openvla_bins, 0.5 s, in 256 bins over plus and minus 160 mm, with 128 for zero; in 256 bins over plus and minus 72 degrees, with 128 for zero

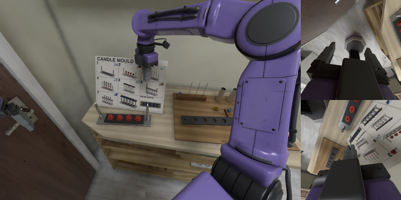R -15 -102 568, 1 72 69, -59 -56 59, 2. L -412 98 361, 0 73 69, 83 -38 41, 94. Base. Head -34 43. Camera 1426, 0 -73 -69

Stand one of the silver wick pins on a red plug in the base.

44 153 120 128 154 152 1 128 128 128 128 128 128 255 128 128 128 128 128
